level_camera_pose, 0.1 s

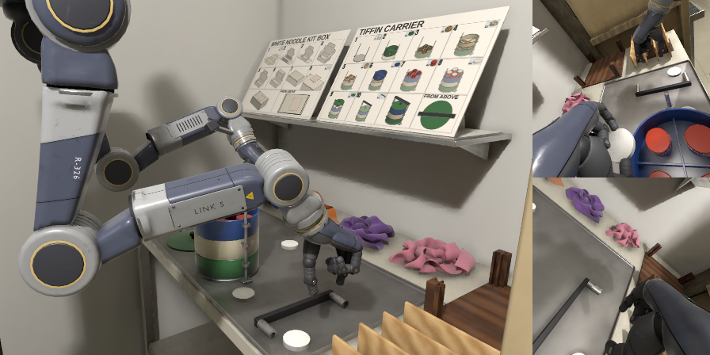R 107 339 625, 0 100 0, 83 0 55, 29, tips 15 17 124, 15 77 126, 6 44 74, -10 40 66, -21 39 59. L -19 276 908, -7 99 -12, -86 0 51, 26, tips 17 -19 106, 17 -76 107, 7 -45 65, -10 -41 58, -22 -41 52. Base. Camera 1240, 0 23 97, 100 0 0
R527585406500600500583500555029t500500500i500500500m500500500r500500500l500500500 L495569477493599488414500551026t500500500i500500500m500500500r500500500l500500500 B500500500

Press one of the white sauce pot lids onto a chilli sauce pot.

Ri500499500m500500499 L486570468495599487408500539011t500497499i500504499r500501501l501501501
